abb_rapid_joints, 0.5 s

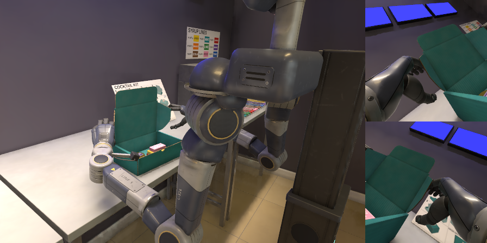R joints 67 20 -62 91 111 -37 -87, 580 -168 1023, 74 50 -45, 37 25 89, 70, tips 15 4 124, 22 90 125, 4 89 125, -12 90 121, -28 92 108. L joints 56 15 -48 91 -76 41 96, 580 160 1022, 73 -51 -45, -37 26 -89, 69, tips 15 -4 124, 21 -88 125, 4 -89 125, -13 -90 122, -27 -89 109. Torso joints 610. Base. Camera -174 609 1368, 62 -72 -31, -75 -66 4
T_ROB_R: MoveAbsJ [66.9,19.6,-61.8,90.9,111.5,-37.1,-87.1], vmax, fine, tool0;
T_ROB_R: g_MoveTo 70.2;
T_ROB_R: Set_thumb [14.6,4.1,124.5];
T_ROB_R: Set_index [22.5,89.5,125.3];
T_ROB_R: Set_middle [4.0,89.1,125.4];
T_ROB_R: Set_ring [-12.4,89.8,121.4];
T_ROB_R: Set_little [-27.9,91.8,108.4];
T_ROB_L: MoveAbsJ [56.1,15.4,-47.6,91.0,-75.9,41.4,95.7], vmax, fine, tool0;
T_ROB_L: g_MoveTo 69.4;
T_ROB_L: Set_thumb [14.8,-4.4,124.2];
T_ROB_L: Set_index [21.5,-88.1,125.5];
T_ROB_L: Set_middle [3.9,-89.5,125.3];
T_ROB_L: Set_ring [-12.5,-89.9,121.5];
T_ROB_L: Set_little [-26.8,-89.4,109.1];
Set_torso [610.4];
Set_base [0.0,0.0,0.0];

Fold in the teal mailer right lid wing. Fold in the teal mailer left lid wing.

T_ROB_R: MoveAbsJ [68.1,20.4,-64.3,91.1,112.2,-38.5,-86.9], vmax, fine, tool0;
T_ROB_R: g_MoveTo 70.5;
T_ROB_R: Set_thumb [14.7,4.2,124.5];
T_ROB_R: Set_index [21.5,89.5,125.3];
T_ROB_R: Set_little [-27.7,91.9,108.2];
T_ROB_L: MoveAbsJ [56.1,15.3,-48.0,90.8,-75.2,44.1,94.9], vmax, fine, tool0;
T_ROB_L: g_MoveTo 69.7;
T_ROB_L: Set_thumb [14.8,-4.7,124.2];
T_ROB_L: Set_index [21.4,-89.1,125.5];
T_ROB_L: Set_middle [3.9,-89.7,125.3];
T_ROB_L: Set_ring [-12.5,-90.1,121.5];
T_ROB_L: Set_little [-27.2,-91.9,108.0];
Set_base [0.1,-0.1,0.0];
